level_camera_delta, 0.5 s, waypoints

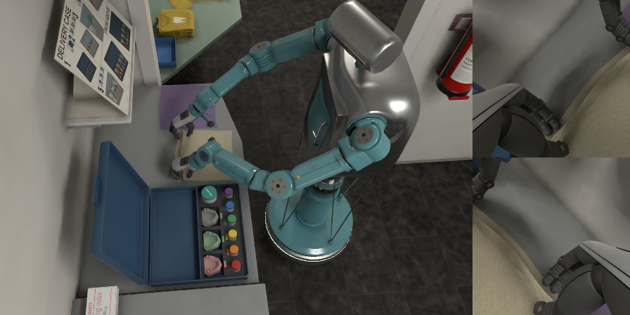R -164 1439 1025, -1 100 0, -99 -1 -17, 23, tips 14 27 124, 21 65 125, 4 65 125. L -149 1438 834, 0 100 0, 100 0 -4, 20, tips 15 -29 125, 21 -64 126, 4 -65 125. Base. Camera 1454, 3 84 54, 100 -4 0

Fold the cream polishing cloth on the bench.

R510505502500500500485t501506500i500490500m500491500 L510505499500500499480t500488500i500513500m500510500 B500500500
